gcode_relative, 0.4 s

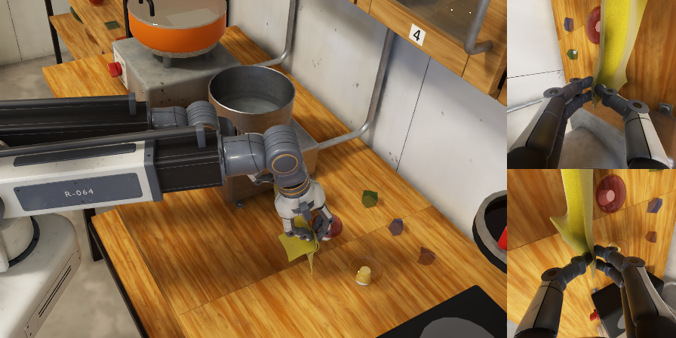R 276 -712 126, 18 -29 -94, 49 -80 34, 0, tips 0 -6 146, 12 9 147, -12 10 147. L 436 -616 121, 37 -64 -68, -36 57 -73, 0, tips 0 12 145, 12 -4 147, -12 -2 146. Camera -507 -753 967, 73 16 -66, 26 -96 6

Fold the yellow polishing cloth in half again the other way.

T1 G91 G1 X8.2 Y-15.1 Z2.1 A-2.0 B-1.2 C0.1 S0.0
T2 G91 G1 X8.1 Y-14.3 Z2.2 A-5.8 B-3.3 C0.0 S0.0
